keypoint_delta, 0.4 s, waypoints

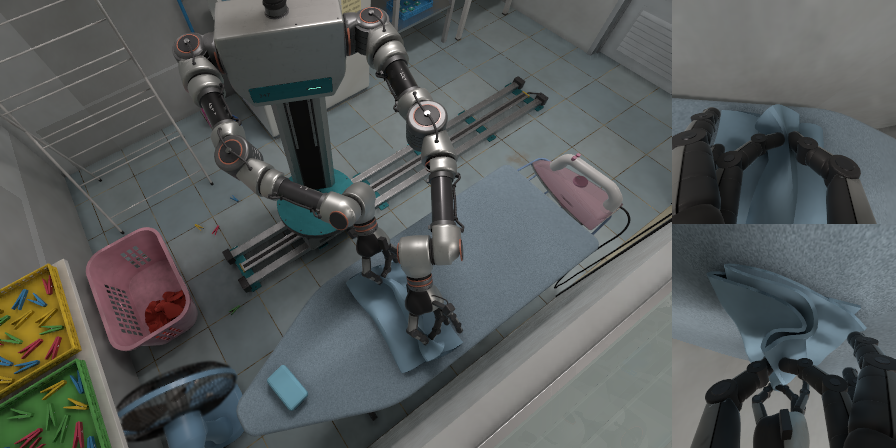R 65 963 355, 27 78 -57, 72 22 65, 0, tips 0 -16 145, 23 78 145, 0 1 140, -23 77 146. L 169 959 190, 16 72 -67, -86 -23 -45, 1, tips 0 12 143, 23 -78 145, 0 -7 142, -23 -78 145. Base. Camera 1913, -6 88 47, 100 7 0

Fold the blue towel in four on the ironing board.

R500517500504501502497499496t500532482i500499501m500471481r500499500 L500500499504501502496499498t500474485i500500499m500532479r500500500 B500500500
